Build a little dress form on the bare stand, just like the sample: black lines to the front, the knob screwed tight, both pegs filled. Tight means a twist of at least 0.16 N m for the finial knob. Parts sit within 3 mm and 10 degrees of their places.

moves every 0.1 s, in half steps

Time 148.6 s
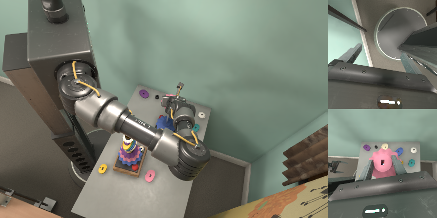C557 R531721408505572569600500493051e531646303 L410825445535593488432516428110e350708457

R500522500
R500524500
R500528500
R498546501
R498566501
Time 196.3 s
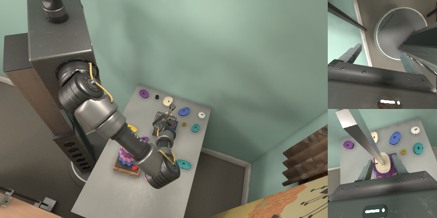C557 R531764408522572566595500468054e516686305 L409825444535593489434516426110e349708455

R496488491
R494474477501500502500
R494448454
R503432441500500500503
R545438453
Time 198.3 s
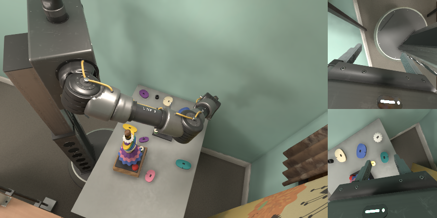C557 R582761410521593531583500444064e536670341 L409825445535593489434516426110e349708455

hold
R499508498e502506501 L500508500e498510501
R499524498e502522501 L500524500e498524501
R500540500e501540502 L500542500e500540500
R501552502e497550505 L500552500e506550500
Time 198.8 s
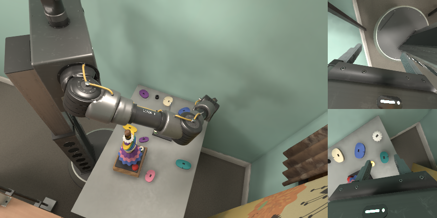C557 R582766410521593531583500444064e536674342 L409829444535593489434516426110e349712455

R501552502e497550505 L500552500e506550500
R500550500e499548504 L500550500e504548499
R500546500500500500500e501546502 L500546500e502546499
R500544500e501544502 L500544500e500544500
R500542500e500544500 L500542500e498542501
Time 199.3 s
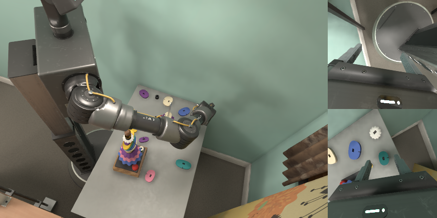C557 R582778410521593531583500444064e536686342 L409842444535593489434516426110e350724455

R500540500e502542499 L500540500e498542499
R500532500e503538495 L500532500e491538498
R500516500e503522495 L500516500e492524500
hold
hold
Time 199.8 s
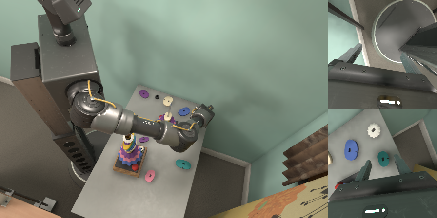C557 R582784410521593531583500444064e537693341 L409848444535593489434516426110e348731455

L500502500
hold
hold
R500510500500500500503
R500522500
R498532501500500500497
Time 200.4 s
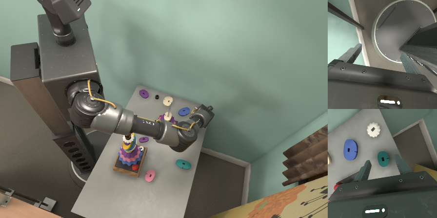C557 R582786410521593531583500444067e536694342 L409848444535593489434516426110e349731455

R501534502
R500524500
hold
R500500500
hold
hold
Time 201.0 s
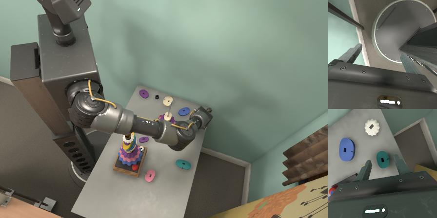C557 R582791410521593531583500444063e535697344 L409848444535593489434516426110e349731455

hold
hold
R500510500
R498524501
R496544501498498501500
R494556502
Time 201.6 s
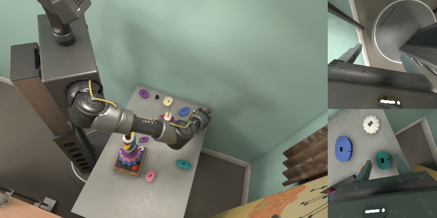C557 R582795410521593531583500444063e534699347 L409848444535593489434516426110e349731455

R497550503
R498534501
R500518500
R499510498
hold
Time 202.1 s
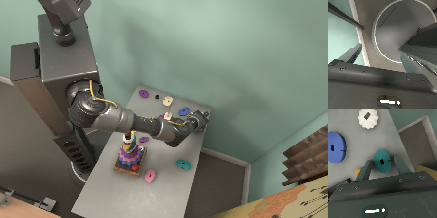C557 R581803410520593531583500445063e531704352 L409848444535593489434516426110e349731455

hold
R500500500500502500479
hold
R500500500500500500500
hold
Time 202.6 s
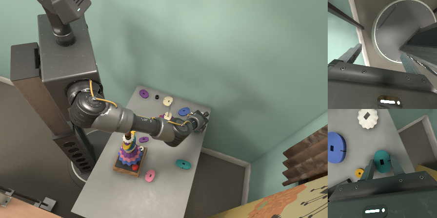C557 R581803410521593531583500444044e531704352 L409848444535593489434516426110e349731455

R500500500500500500496
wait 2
R500484500
R497470497
R485452473500502500500
R467448447500506500500
